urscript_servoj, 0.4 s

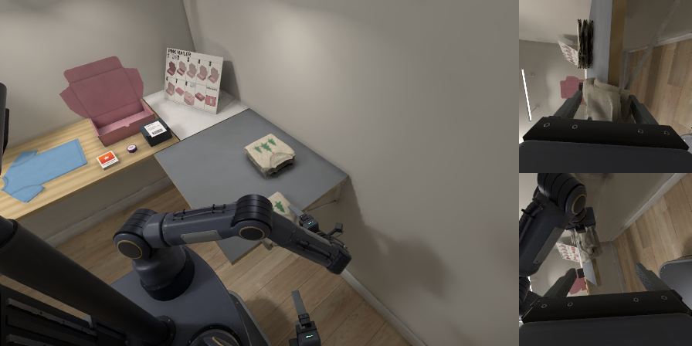R joints 64 31 13 137 57 50 -82, 303 -192 821, 42 83 -37, -16 -34 -93, 110. L joints -43 89 -14 57 -57 104 -129, 510 47 802, 13 96 -24, -3 -24 -97, 86. Torso joints 429. Base. Camera 146 -313 1582, 38 58 -73, 79 -61 -7
servoj([1.1116, 0.5337, 0.2332, 2.3869, 0.9993, 0.8782, -1.4386]) # right
rq_move(0) # right
servoj([-0.7442, 1.5456, -0.2394, 0.9950, -0.9980, 1.8157, -2.2496]) # left
rq_move(57) # left
set_torso([0.429])
set_base([0.000, 0.000, 0.0000])

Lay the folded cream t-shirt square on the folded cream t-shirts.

servoj([-0.7608, 1.5535, -0.2343, 0.9518, -0.9931, 1.8509, -2.2777]) # left
rq_move(86) # left
